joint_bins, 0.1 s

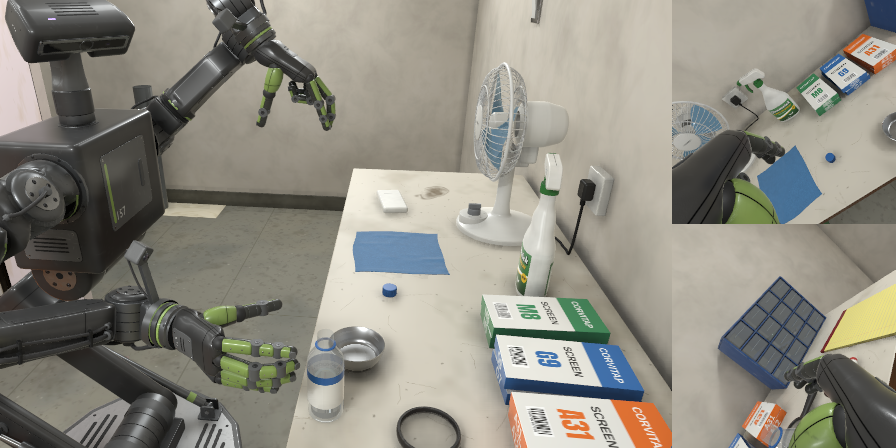R joints 30 87 -56 139 152 71 14, 467 -352 146, 94 35 -2, 35 -94 3, 96, tips 15 -12 123, 21 106 124, 4 106 125, -13 107 122, -28 104 102. L joints 132 17 -85 93 95 -96 76, 426 0 330, 0 0 -100, -100 0 0, 96, tips 15 12 123, 23 -106 124, 6 -106 125, -10 -40 66, -21 -39 60. Torso joints 281. Camera 593 -877 540, -10 90 -42, 99 11 1

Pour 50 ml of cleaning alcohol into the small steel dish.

127 130 128 128 129 128 129 255 128 128 128 128 128 128 128 128 128 128 128 128 128 128 128 128 128 128 128 128 128 128 255 128 128 128 128 128 128 128 128 128 128 128 128 128 128 128 128
